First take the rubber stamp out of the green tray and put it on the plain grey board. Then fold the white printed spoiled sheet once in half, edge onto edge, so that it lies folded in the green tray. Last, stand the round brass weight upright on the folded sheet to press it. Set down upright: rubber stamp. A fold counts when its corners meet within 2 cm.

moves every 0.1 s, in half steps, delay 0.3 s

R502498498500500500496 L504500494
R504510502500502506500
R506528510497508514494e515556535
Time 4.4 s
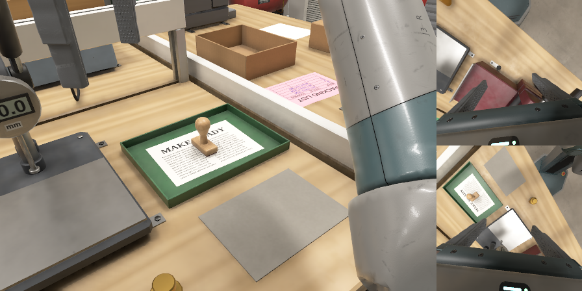C535 R467535341500600500482500402128e539507362 L383546260500600500482500402128e442514210

R509552518495514524500e526602557 L506500496
R513570529493518534493e533642569
R516582539490522538500e539668570 Le500502500
R518586547488524538492e543682562
R522588557486526535500e546686550 Le498498494
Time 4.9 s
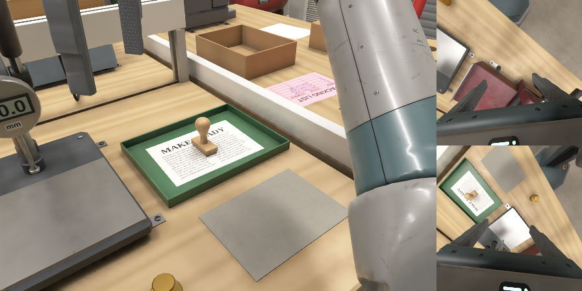C535 R468539343493600499478497403110e541513366 L383546260500600500482500402128e442514210

R527588569487528533493e553686534
R531586581485530529500 L504500494
R536580590485532525494e566656507
R538568592487534513500e562614495 Le500504500
R540556588490534498494e546564496
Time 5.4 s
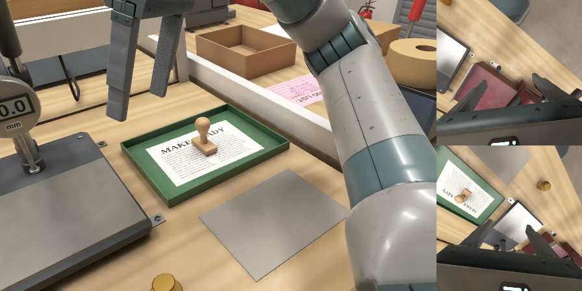C535 R472558355466594494463480409096e552554378 L383546261500600500482500402128e442514211

R539540574495532486500e528522495 L504500492
R530526557497524484500e516500499
R522516543499518486500e512488501
R519510533499514488500e512482499 Le500502502
R519508529499514488500e510482496
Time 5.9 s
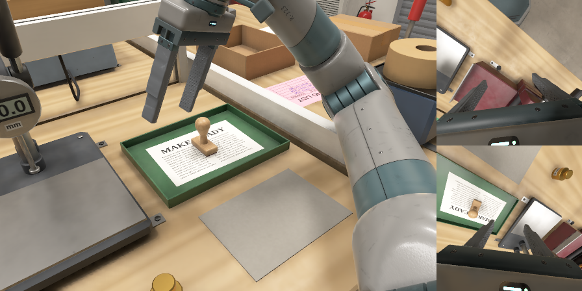C535 R478569372464593494445474420084e561568378 L383546261500600500482500402128e442514210

R517508527499514488495e512478497 Le502508508
R517508529499514488500e510478494
R517510531499514488500e512476497 Le502512510
R519514535497516486500e510476494
R521516535497516486500e510476494
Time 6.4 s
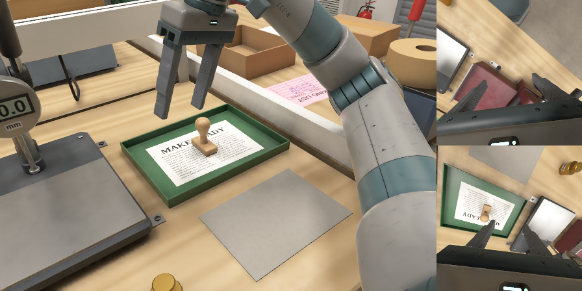C535 R482572378471596496436478426079e563565377 L383546260500600500482500402128e442513210

R521516535499516486495e510476494
R519516531501514486500e508474496
R519514529501512484500e504470496 Le500504502
R517514525501512482500e500468496
R517516525503512482496e498466498 Le500506504
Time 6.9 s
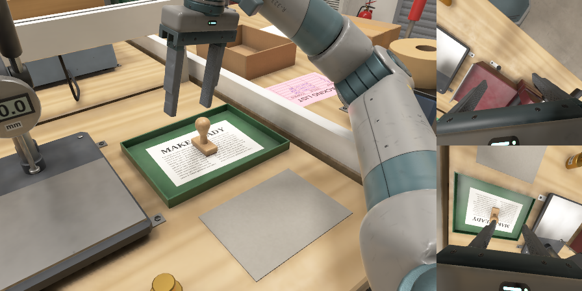C535 R485575385479598496428482433074e565561377 L383546260500600500482500402128e442514210

R517520527503512480500e494466498
R521524531503514476500e490464498
R521524529503514476500e488464497
R515516521503510482500e488474499 Le502504504
Re492486500
